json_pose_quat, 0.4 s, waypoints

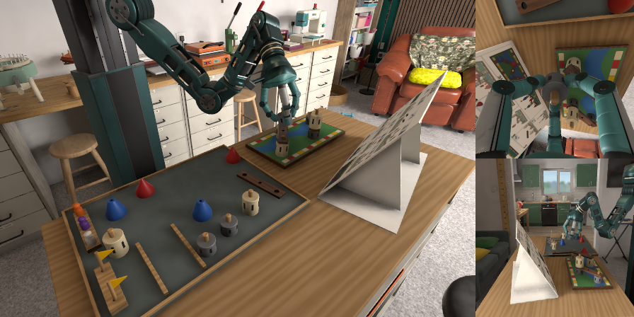R 559 77 165, 25 3 -97, -60 79 -13, 35, tips 0 -25 152, 22 13 152, -23 13 152. Base. Camera 829 -546 470, -47 68 -56, 83 56 -2
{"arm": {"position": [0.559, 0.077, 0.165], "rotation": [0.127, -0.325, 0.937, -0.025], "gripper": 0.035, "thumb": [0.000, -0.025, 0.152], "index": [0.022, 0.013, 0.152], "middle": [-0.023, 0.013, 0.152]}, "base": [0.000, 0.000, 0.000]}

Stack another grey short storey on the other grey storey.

{"arm": {"position": [0.552, 0.233, 0.156], "rotation": [0.094, -0.417, 0.904, 0.002], "gripper": 0.020, "thumb": [0.000, -0.014, 0.148], "index": [0.009, 0.005, 0.146], "middle": [-0.010, 0.006, 0.147]}}
